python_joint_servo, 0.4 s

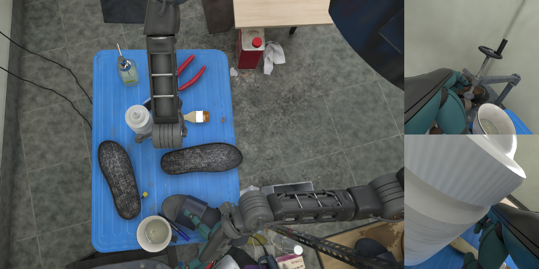R joints 77 33 -113 81 -95 96 -2, 469 -274 19, -3 3 -100, -62 -79 -1, 24, tips 16 19 106, 16 74 108, 6 43 75, -10 40 66. L joints 26 12 -40 85 -15 -47 113, 677 35 118, 54 -61 -58, -75 -66 -1, 96, tips 15 24 116, 21 -118 117, 4 -118 118, -13 -119 114. Torso joints 100. Base. Camera 569 -15 964, -14 -15 -98, -76 65 1
right.servo_j([1.351, 0.583, -1.973, 1.408, -1.659, 1.669, -0.031])
right.gripper.move(0.024)
right.move_thumb(0.016, 0.019, 0.106)
right.move_index(0.016, 0.074, 0.108)
right.move_middle(0.006, 0.043, 0.075)
right.move_ring(-0.010, 0.040, 0.066)
left.servo_j([0.451, 0.212, -0.696, 1.491, -0.256, -0.822, 1.964])
left.gripper.move(0.096)
left.move_thumb(0.015, 0.024, 0.116)
left.move_index(0.021, -0.118, 0.117)
left.move_middle(0.004, -0.118, 0.118)
left.move_ring(-0.013, -0.119, 0.114)
torso.move(0.100)
base.move(0.000, 0.000, 0.000)

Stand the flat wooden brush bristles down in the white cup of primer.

right.servo_j([1.344, 0.576, -1.974, 1.396, -1.661, 1.664, -0.034])
right.move_thumb(0.017, 0.020, 0.106)
right.move_index(0.017, 0.073, 0.107)
left.move_thumb(0.015, 0.025, 0.116)
left.move_index(0.021, -0.117, 0.117)
